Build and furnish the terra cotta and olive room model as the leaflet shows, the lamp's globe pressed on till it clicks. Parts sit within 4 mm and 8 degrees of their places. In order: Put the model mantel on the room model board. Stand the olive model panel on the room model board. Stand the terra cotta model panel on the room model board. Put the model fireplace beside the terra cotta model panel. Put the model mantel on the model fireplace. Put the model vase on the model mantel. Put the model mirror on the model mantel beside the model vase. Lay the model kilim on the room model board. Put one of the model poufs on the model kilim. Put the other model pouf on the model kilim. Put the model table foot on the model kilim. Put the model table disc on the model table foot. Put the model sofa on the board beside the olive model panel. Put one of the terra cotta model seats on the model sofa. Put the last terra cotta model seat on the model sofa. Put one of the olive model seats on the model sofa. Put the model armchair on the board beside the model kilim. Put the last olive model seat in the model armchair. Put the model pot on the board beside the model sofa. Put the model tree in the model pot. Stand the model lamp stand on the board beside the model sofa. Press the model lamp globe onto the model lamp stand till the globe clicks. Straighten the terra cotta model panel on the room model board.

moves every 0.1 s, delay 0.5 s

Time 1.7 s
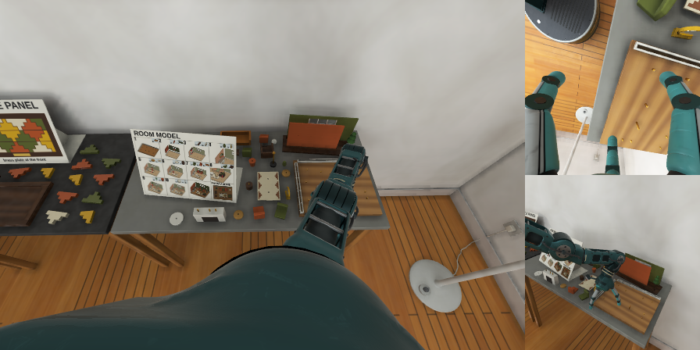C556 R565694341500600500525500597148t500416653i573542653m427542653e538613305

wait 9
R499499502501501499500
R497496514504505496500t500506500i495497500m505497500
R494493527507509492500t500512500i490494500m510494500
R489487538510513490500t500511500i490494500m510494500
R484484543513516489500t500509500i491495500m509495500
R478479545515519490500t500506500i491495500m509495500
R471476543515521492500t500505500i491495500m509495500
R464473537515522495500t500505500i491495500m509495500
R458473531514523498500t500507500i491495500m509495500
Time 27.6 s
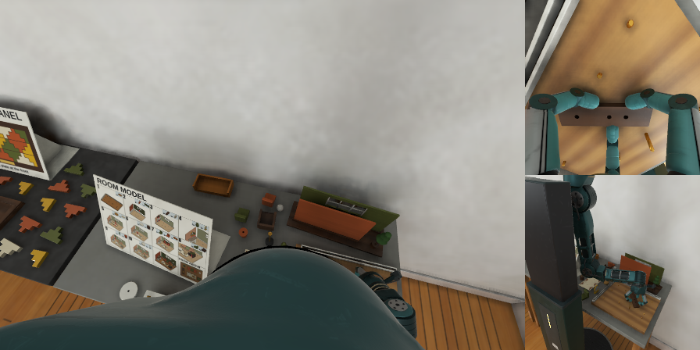C556 R578709271500600500492500400045t500470636i525514635m471517636e511649247

hold
R499501500t500501503i498499502m506496501
R499500500t500495509i505503508m500500507
R499499500t500491511i509505512m495503511
R499494500t500487510i508505509m496502508
R499488500t500487506i511506508m492505508
R501480501t500488503i509505505m494504505
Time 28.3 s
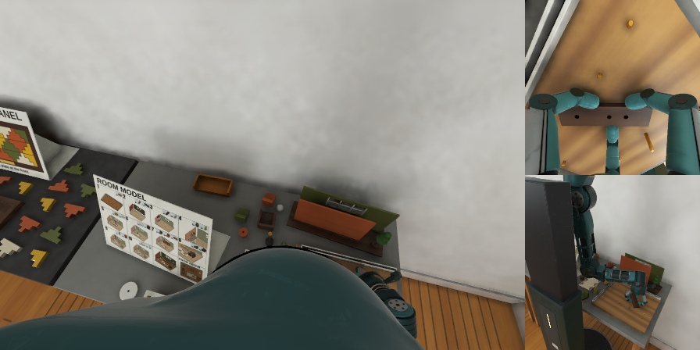C556 R577709270500600500492500400045t500470636i525514635m471517637e511649246

R501475500t500498500i503502502m497501502
R500485500t500500501i499499499
R499497500t500504499m502499499
hold
hold
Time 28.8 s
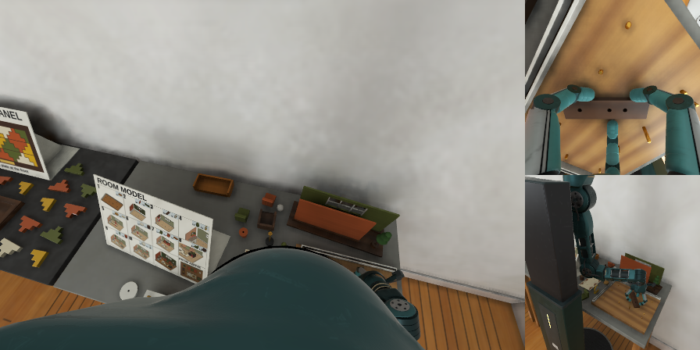C556 R577704270500600500492500400066t500458648i536521648m465520648e511649246

hold
Rt500497501i503502501m497502500
Rt500480504i517510503m483510503
Rt500456500i534520500m461522499
Rt500443489i547527492m453527492
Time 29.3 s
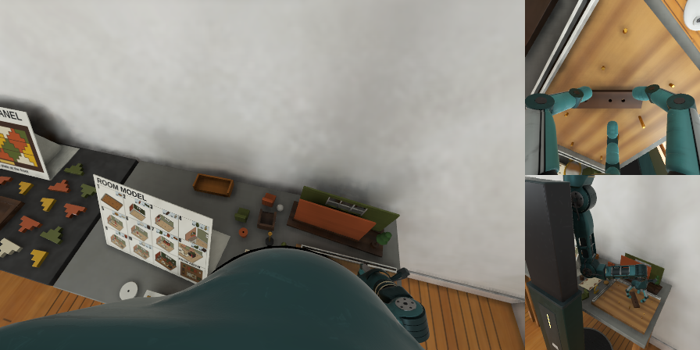C556 R577699270500600500492500400066t500458648i536521648m464521649e511649246

Rt500455484i541523487m460523487
Rt500475487i528516487m475515487
hold
hold
hold
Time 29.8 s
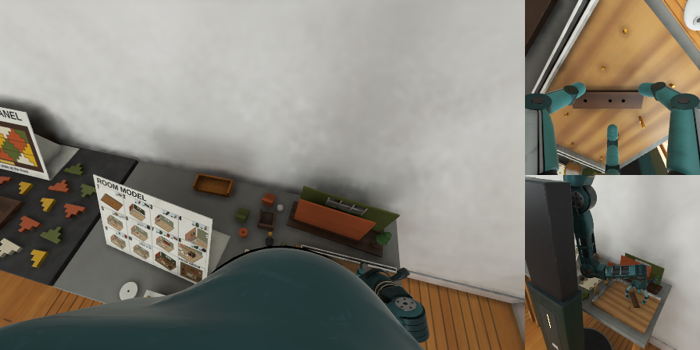C556 R577699270500600500492500400124t500427651i559534651m439535652e511649246

Rt500499498
hold
R499496503499500499500t500509507i494497503m506497503
R498488509498499497500t500513510i489494507m511494507
R496483513497499495500t500511509i489494508m511494508
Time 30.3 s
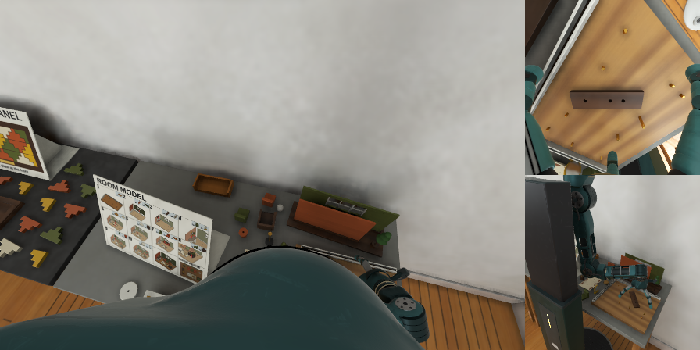C556 R577699270500600500492500400148t500392637i594555637m406554638e511649246

R496481513497500495500t500510507i490494508m510494508
R496481513498500495500t500508506i489494508m510494508
R496482513499500496500t500509505i489494507m510494507
R497483513499500496500t500508505i489494505m511494505
R497482514499500495500t500508502i490494502m511494502
